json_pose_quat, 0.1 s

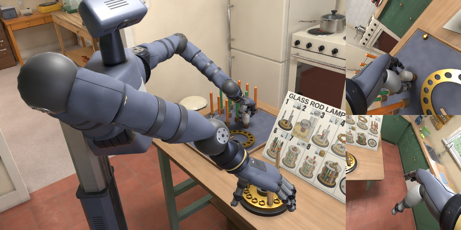R 414 -372 340, 0 0 -100, 100 0 0, 96, tips 15 -12 123, 21 106 124, 4 106 125, -13 107 122, -28 104 102. L 523 459 67, -7 12 -99, -87 -49 0, 30, tips 15 -16 124, 15 -78 125, 6 -44 75, -10 -40 66, -22 -39 59. Base. Camera 287 -917 892, -8 87 -49, 99 3 -11
{"right": {"position": [0.414, -0.372, 0.340], "rotation": [0.000, -0.707, -0.707, 0.000], "gripper": 0.096, "thumb": [0.015, -0.012, 0.123], "index": [0.021, 0.106, 0.124], "middle": [0.004, 0.106, 0.125], "ring": [-0.013, 0.107, 0.122], "little": [-0.028, 0.104, 0.102]}, "left": {"position": [0.523, 0.459, 0.067], "rotation": [0.035, -0.861, 0.503, 0.062], "gripper": 0.030, "thumb": [0.015, -0.016, 0.124], "index": [0.015, -0.078, 0.125], "middle": [0.006, -0.044, 0.075], "ring": [-0.010, -0.040, 0.066], "little": [-0.022, -0.039, 0.059]}, "base": [0.000, 0.000, 0.000]}

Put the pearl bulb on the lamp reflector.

{"left": {"gripper": 0.024, "thumb": [0.015, -0.021, 0.124], "index": [0.015, -0.073, 0.125], "ring": [-0.010, -0.040, 0.067]}}
